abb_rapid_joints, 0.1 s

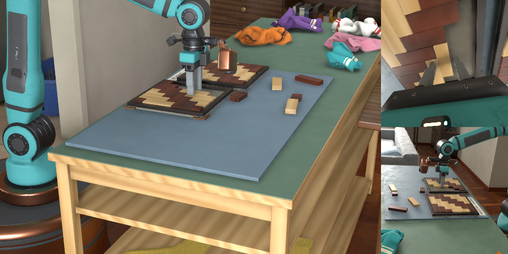R joints 6 1 109 0 70 7, 643 -65 41, 0 0 -100, 24 97 0, 45. Camera 938 -1744 612, -17 91 -38, 98 18 -1
MoveAbsJ [6.5,0.8,109.4,0.2,69.6,7.4], vmax, fine, tool0;
g_MoveTo 44.6;

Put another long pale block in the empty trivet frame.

MoveAbsJ [6.5,0.5,108.7,0.2,70.5,7.4], vmax, fine, tool0;
